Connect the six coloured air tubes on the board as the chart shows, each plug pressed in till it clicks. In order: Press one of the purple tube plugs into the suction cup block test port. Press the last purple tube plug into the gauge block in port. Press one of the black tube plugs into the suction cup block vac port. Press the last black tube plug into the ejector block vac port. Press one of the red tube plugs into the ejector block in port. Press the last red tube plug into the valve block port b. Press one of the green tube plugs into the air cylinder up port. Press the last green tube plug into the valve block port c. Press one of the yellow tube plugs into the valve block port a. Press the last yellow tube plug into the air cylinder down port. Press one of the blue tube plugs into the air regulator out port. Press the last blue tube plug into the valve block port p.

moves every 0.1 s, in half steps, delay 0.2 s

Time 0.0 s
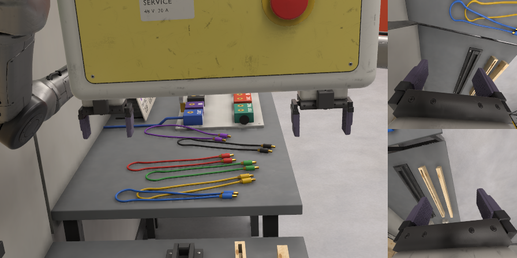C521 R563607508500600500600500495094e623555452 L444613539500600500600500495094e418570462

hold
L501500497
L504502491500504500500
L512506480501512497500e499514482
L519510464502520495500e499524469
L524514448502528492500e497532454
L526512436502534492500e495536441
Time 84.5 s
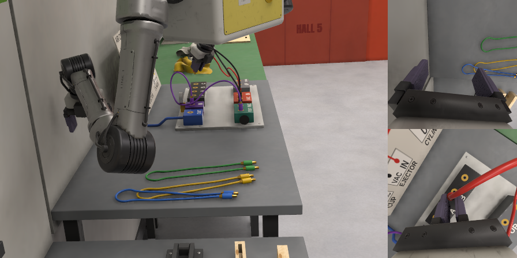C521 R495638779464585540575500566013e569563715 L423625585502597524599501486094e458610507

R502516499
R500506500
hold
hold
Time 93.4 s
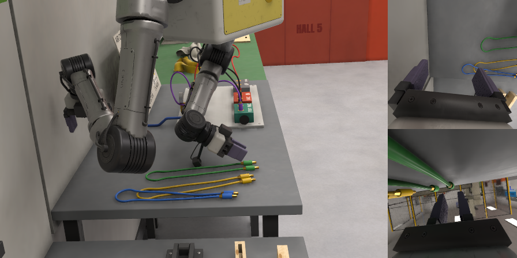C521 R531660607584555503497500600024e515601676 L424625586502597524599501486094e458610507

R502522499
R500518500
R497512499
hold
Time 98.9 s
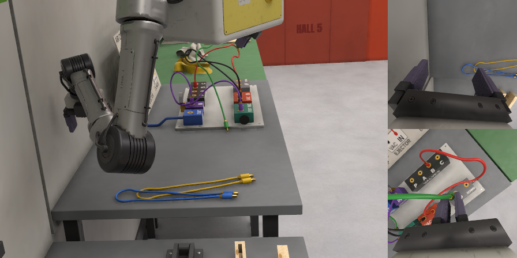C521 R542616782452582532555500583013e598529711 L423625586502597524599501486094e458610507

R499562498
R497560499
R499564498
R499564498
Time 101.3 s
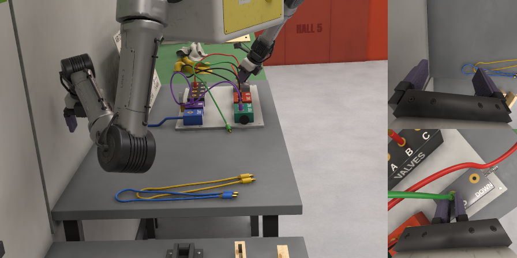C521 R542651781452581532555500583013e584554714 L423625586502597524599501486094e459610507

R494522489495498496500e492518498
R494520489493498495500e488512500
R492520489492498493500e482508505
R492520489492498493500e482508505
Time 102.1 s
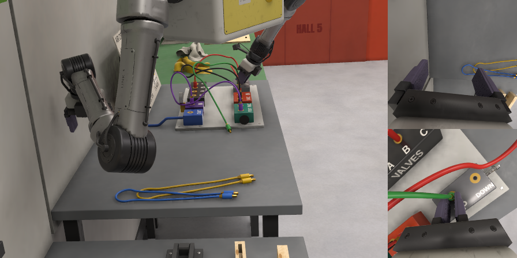C521 R541652782453582531555500583013e583556713 L424625586502597524599501486094e459610507

R498502496500500500500
hold
hold
hold
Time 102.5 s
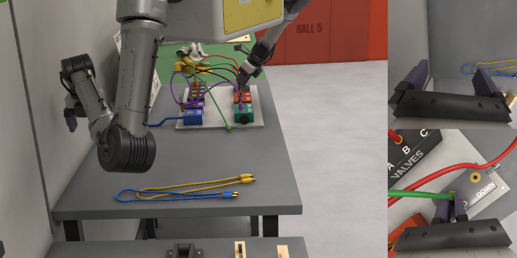C521 R542653781451581533556500583013e584559711 L423625586502597524599501486094e459610507

hold
R498502496498498501511
hold
hold
hold
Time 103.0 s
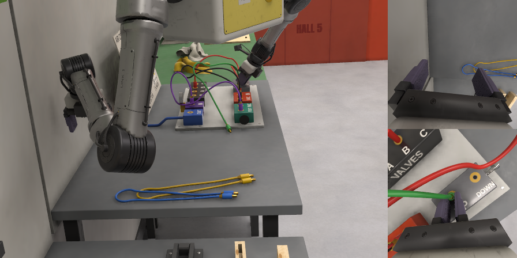C521 R542653781451581533556500583013e584559711 L423625586502597524599501486094e459610507

hold
R504498500
R508490498
R511472494500502500500
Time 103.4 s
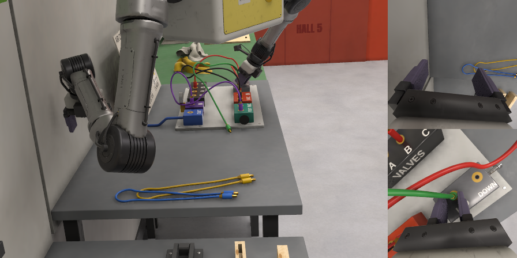C521 R541653781451581532555501583023e584558711 L423625585502597524599501486094e459610507

R510452493499502498512e536452499
R506432485493506495500e537426505
R501418477488510491500
R497418470484512488500
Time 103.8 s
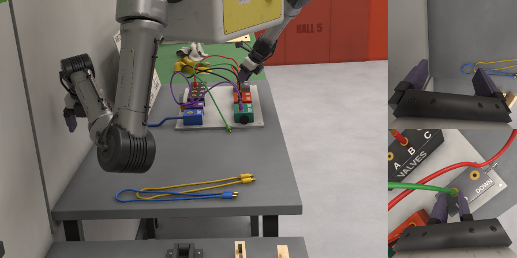C521 R543648780452581532556500583024e589553711 L423625585502597524599501486094e459610507

R496432463482514487500
R493446458479516486500
R491450455481516485500
R485446435476522481500
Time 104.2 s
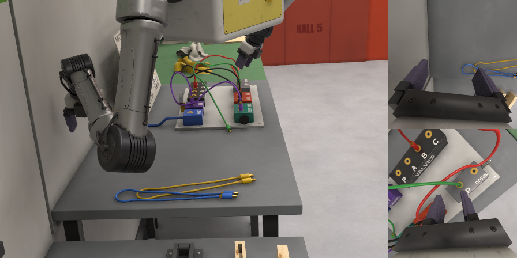C521 R543632774460588528563504578036e595535712 L423625586502597524599501486094e459610507

R479440411469528476500
R472446390462532473500
R468458379461532471500
R467472372461532471500
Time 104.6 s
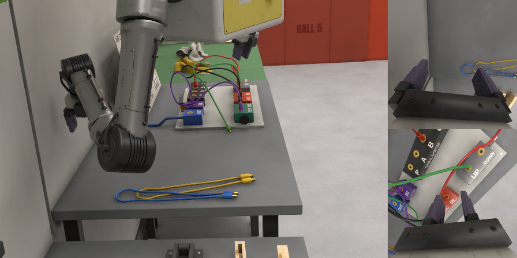C521 R540621760476596517575507566036e600528710 L424625586502597524599501486094e459610507

R465482369460532469500
R464494367459532470500
R463502365460530472500
R463512365460532472500
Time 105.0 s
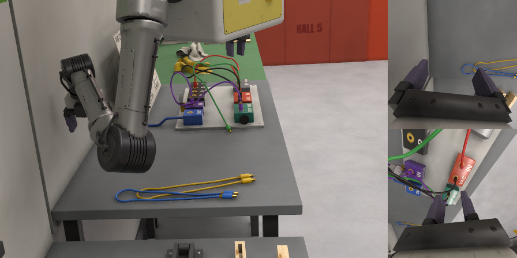C521 R533614732500600491591504542036e598528711 L423625585502597524599501486094e459610507

R462520368461532471500
R464536376462530473500
R467552386466526475500e442560518
R475576409473520480500
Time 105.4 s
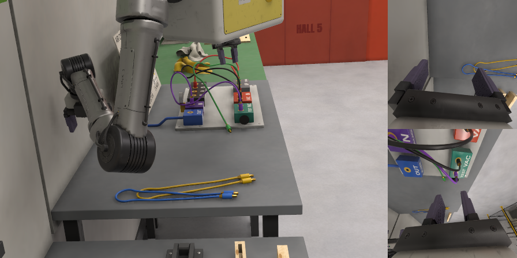C521 R526616708512593467597496523036e592535714 L423625585502597524599501486094e459610507

R480594438483512489500
R490606465490508494500
R496606484
R500586496
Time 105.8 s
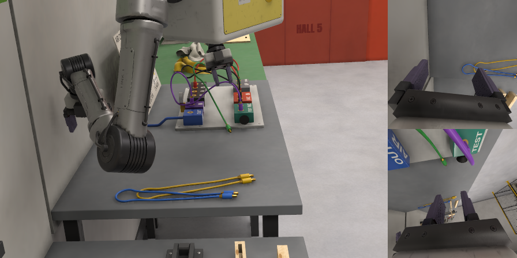C521 R520633688518583447598484510036e579552717 L423625585502597524599501486094e459610507

R500560500
R499532503
hold
R500500500
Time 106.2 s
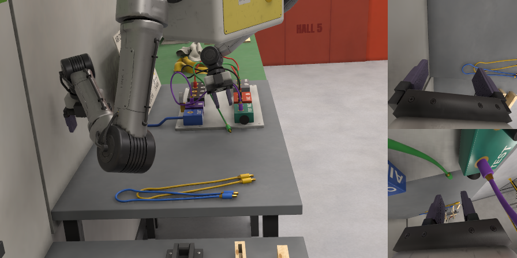C521 R520649687518582446598484509036e574559715 L423625585502597524599501486094e459610507

hold
hold
R500510491497500499486
R502520478492502498500
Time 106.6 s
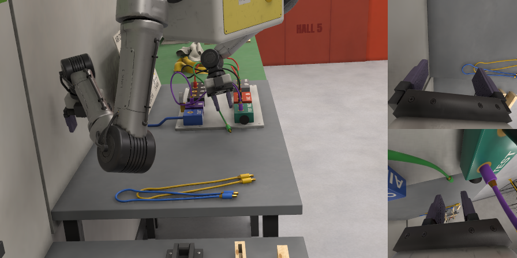C521 R520650687518582446598484509036e574559715 L423625585502597524599501486094e459610507

R504534466486504496500
R506540460484504495500
R505540468488502495500e479530491
R506534481492502498500e483522493
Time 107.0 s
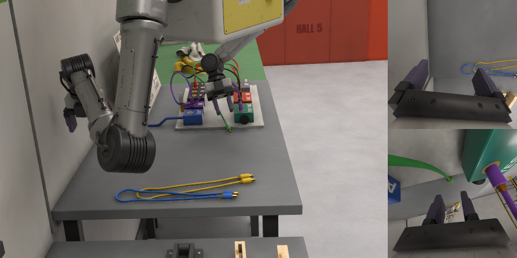C521 R520654683519579441598483508036e573563714 L423625585502597524599501486094e459610507

R504526495
R506522503
R503518505
R500514504
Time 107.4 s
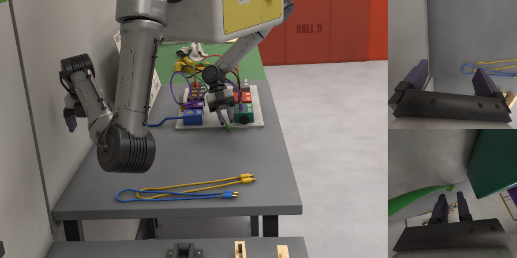C521 R522661679519574436598482508022e569568712 L423625585502597524599501486094e459610507

hold
hold
hold
R501500502
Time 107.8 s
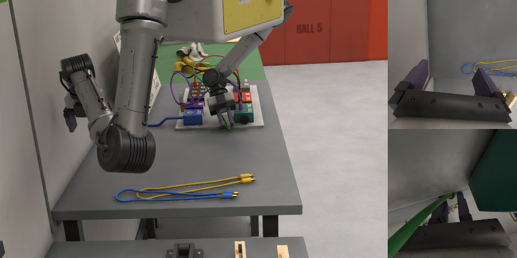C521 R522664680519574436598482508022e568570712 L423625585502597524599501486094e459610507

R501502502499500498478
R501502502
R498500501500500500500
hold
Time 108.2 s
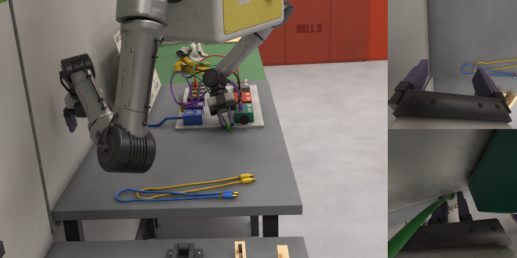C521 R522664680520574436598481508022e568570712 L423625585502597524599501486094e459610507

R501500502
hold
hold
hold
R500484500
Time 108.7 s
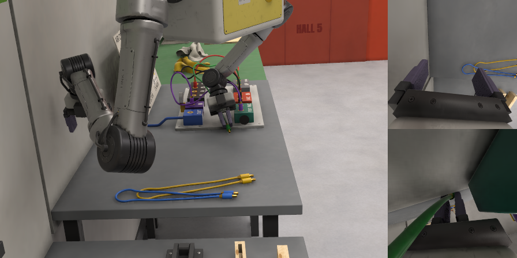C521 R522664680519574436598481508014e568570712 L423625585502597524599501486094e459610507

R501462502
R499430503503498501500
R498404505505496502500
R496386518511492508500
R493382533518488513500
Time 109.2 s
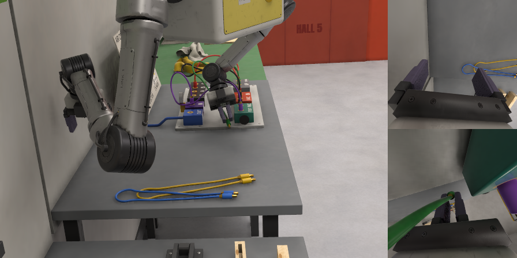C521 R522654680520575437598482509014e573562714 L423625585502597524599501486094e459610507

R488388557526484515500
R483400578532482517500
R477416599534480520500
R475434614535478522500
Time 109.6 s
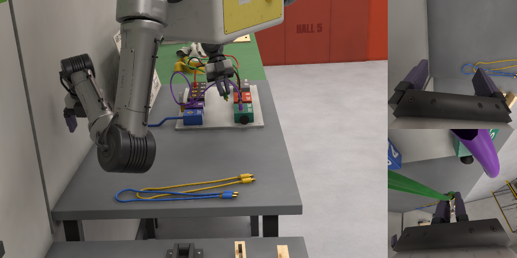C521 R520633687518584449598488514014e580550716 L424625585502597524599501486094e459610507

R473450626537478521500
R470462633537480521500
R469474635537480521500
R468482638537478521500e494486506
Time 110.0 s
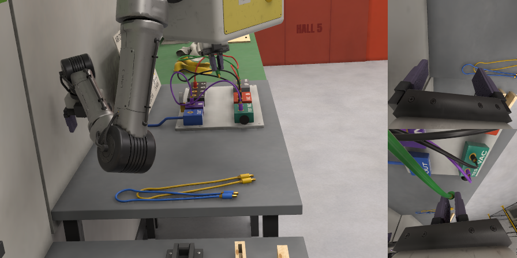C521 R516619709510596473596497527014e585540717 L423625585502597524599501486094e459610507

R467490641537478521500
R466496642537478521500
R466504642538480523500
R466510639539480522500
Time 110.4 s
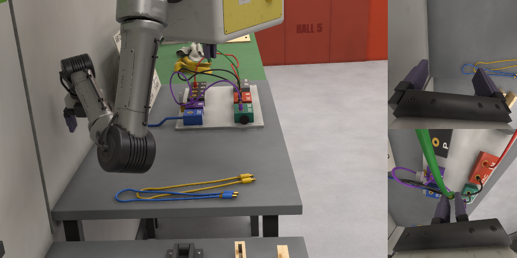C521 R509614738498600498591503541014e584538718 L423625585502597524599501486094e459610507

R467520636539480522500
R468530634537478521500
R469544624534480520500
R473560613530482518500
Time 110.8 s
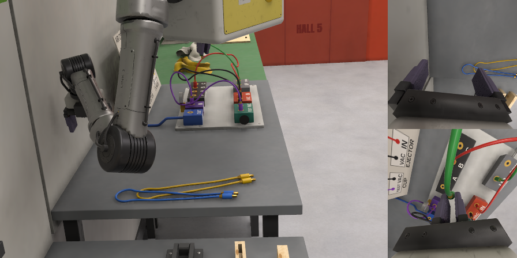C521 R502617770479595525583503556014e576544720 L423625585502597524599501486094e459610507

R480584584523488513500e428558501
R486600558516492509500
R492600532
R497592511
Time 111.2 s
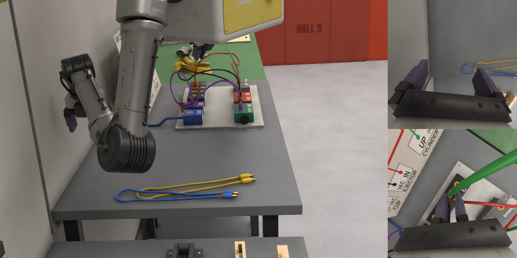C521 R497627789466587537576501565014e565552720 L423625586502597524599501486094e459610507

R499568498502500499500
R499544494
R500522496
hold
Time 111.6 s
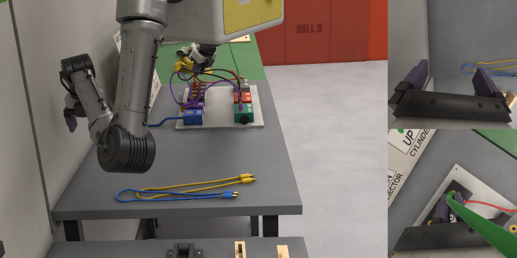C521 R496644794464584541575500567013e553564718 L423625586502597524599501486094e458610507

hold
hold
hold
hold
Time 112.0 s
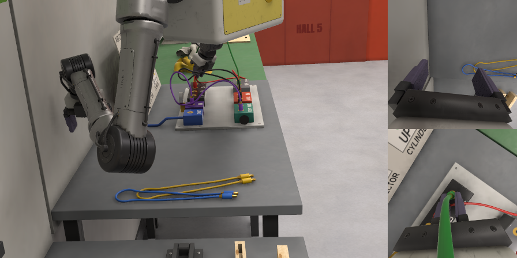C521 R496646794464584541575500566013e552565717 L423625586502597524599501486094e459610507

hold
hold
hold
hold
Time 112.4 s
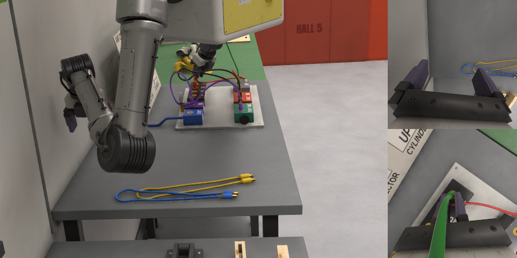C521 R496646794464584541575500567014e552565717 L423625586502597524599501486094e459610507

hold
hold
hold
hold
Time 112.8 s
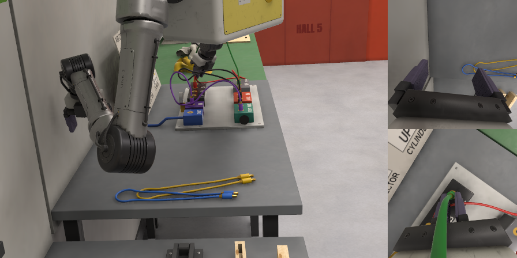C521 R496646794464584541575500567014e552565717 L423625586502597524599501486094e459610507

hold
R499512494
R498518492501500502500
R500522491
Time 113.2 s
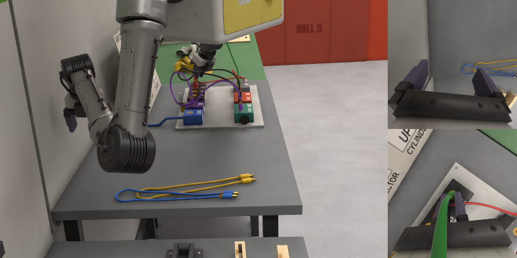C521 R496646794464584541575500567014e552565717 L423625586502597524599501486094e459610507

R501524493
R501524493
R499524494
R502520495491500491500
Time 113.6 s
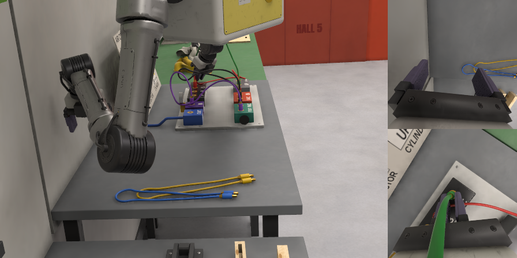C521 R496649793463583541575500566014e550568716 L423625586502597524599501486094e459610507

R502516495482500485500
R502512495477500478500
R504510491476500477500
R505510488481500481500
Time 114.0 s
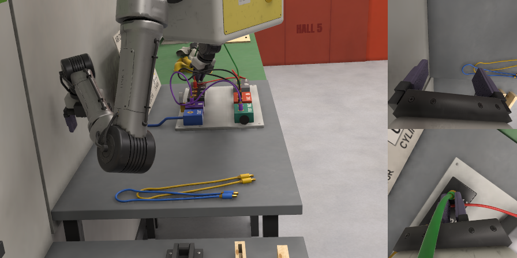C521 R496651794468588535575501567014e546568715 L423625586502597524599501486094e459610507

R506510485
hold
R505510488498500496500
hold
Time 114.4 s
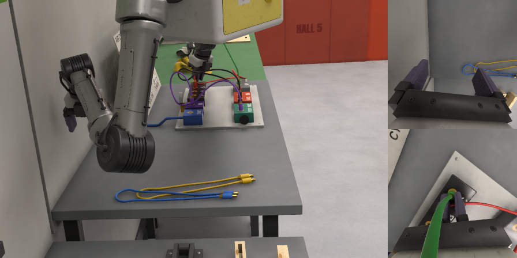C521 R496650793476593526575500567014e535568715 L423625586502597524599501486094e458610507

hold
hold
R504518486495500496500
R505524484493500495500
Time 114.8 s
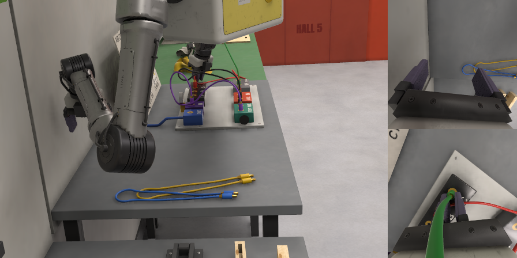C521 R496650793477594527575500566013e535568715 L423625586502597524599501486094e459610507

R504524482e446510484
R504522482495498496500e441508480
R503522480e455510484
R505522479494500494500e478510489
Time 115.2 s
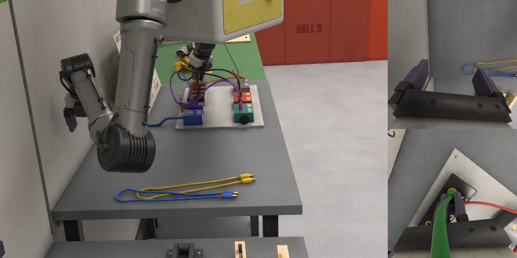C521 R496651793477594524575501567013e526568713 L423625586502597524599501486094e459609507

Re494510494
R505522479
hold
hold
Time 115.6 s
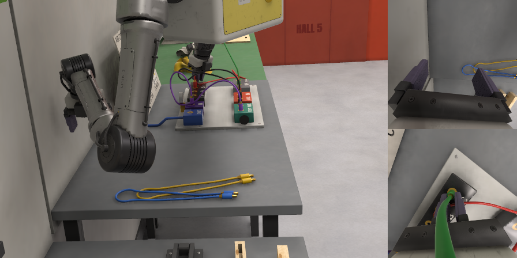C521 R496651793478595524575500566013e524569712 L423625586502597524599501486094e459610507

R506528478502500499500e558510510
R511536466503500501500e604508516
R517542456504498503500
R514544454502498499500
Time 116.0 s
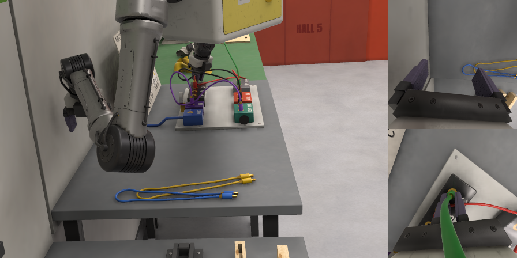C521 R496651793477594526575500566014e528568713 L423625586502597524599501486094e459610507

R506542460498498488500
R503540464491498480500
R502540467481498481500
R502540467479498486500
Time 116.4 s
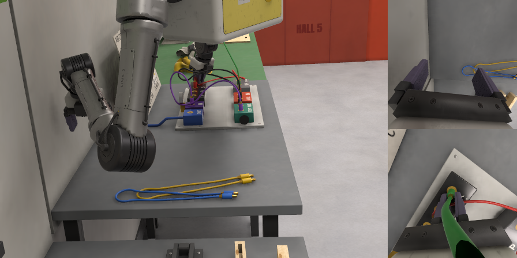C521 R497652792478592531575496566014e542568716 L423625587502597525599501486094e459610507

hold
hold
hold
hold
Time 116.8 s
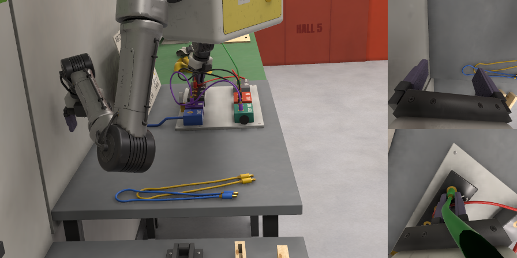C521 R497653792483595524575497566014e530569713 L423625587502597524599501486094e459610507

hold
hold
R503528469
R504524473
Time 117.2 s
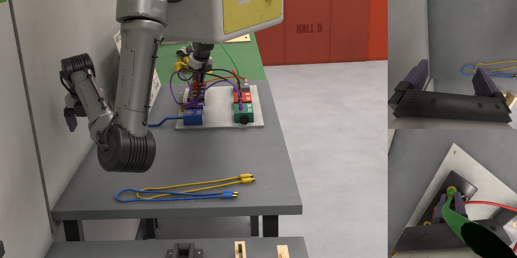C521 R497653792483595524575497566013e529569713 L423625587502597525599501486094e459610507

R504520475e460510485
R504516477494498497500e464506488
R505514479e480504493
hold
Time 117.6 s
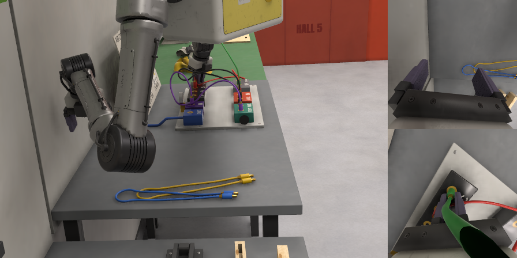C521 R497653792483596524575497566014e526569712 L423625586502597524599501486094e459610507

hold
hold
hold
hold
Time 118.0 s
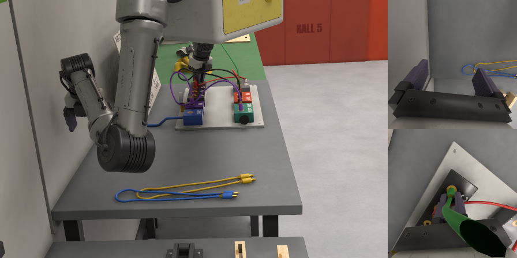C521 R497653792484596523575497566014e524569712 L423625586502597524599501486094e459610507

hold
hold
R502504492500500500500
hold
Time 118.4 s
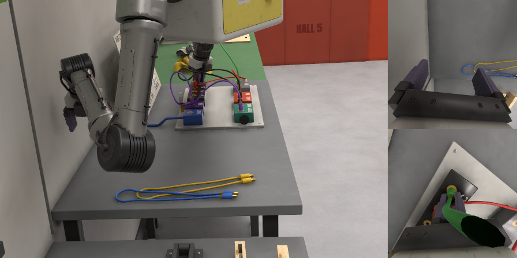C521 R497653792484596523575497566013e524569712 L423625586502597524599501486094e459610507

Re503502501 L502502495
hold
R501506493497498499513
hold
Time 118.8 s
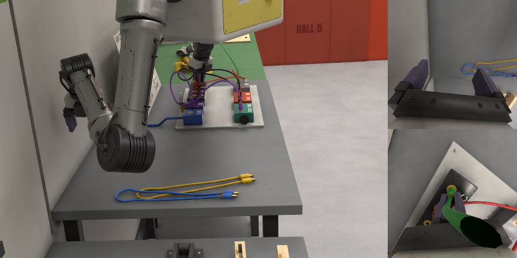C521 R497653792484596523575497566014e524569712 L423625586502597524599501486094e459609507

hold
R501506493500500500500
Re499500498
hold
